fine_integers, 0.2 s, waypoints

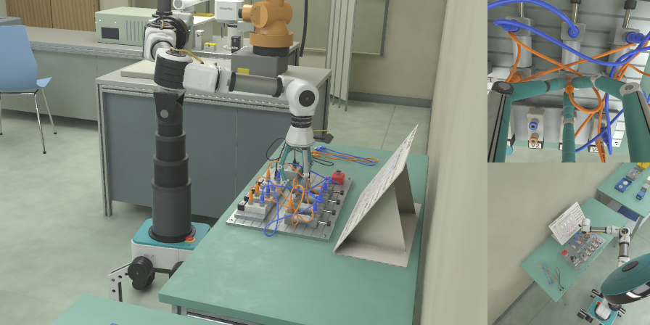R 553 -507 82, 1 0 -100, -53 -85 0, 8, tips 0 -10 199, 9 5 199, -9 5 199. Base. Camera 683 -2142 787, -17 92 -36, 98 19 3
55305,-50718,8186,-30194,8635,-83,811,0,-1005,19872,936,505,19901,-934,519,19935,0,0,0

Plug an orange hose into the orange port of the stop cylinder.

55231,-50643,8017,-30331,8673,-577,0,0,444,19319,-1167,-651,18950,1169,-633,18985,13,12,1
